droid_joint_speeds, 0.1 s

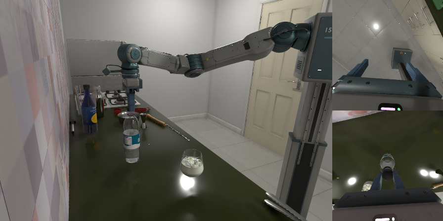R joints 23 67 63 60 -101 -155, 467 -788 244, 0 0 -100, -77 -64 0, 30. L joints -16 144 122 133 -50 24, 450 377 414, 0 0 -100, 0 -100 0, 110. Torso joints 941. Camera 1154 -383 476, -90 -33 -29, -35 94 2

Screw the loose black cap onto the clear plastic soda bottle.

[-0.02, 0.00, -0.01, 0.01, 0.02, -0.01, 1.00, -0.01, 0.02, 0.00, 0.02, 0.01, -0.01, 0.00, 0.000]
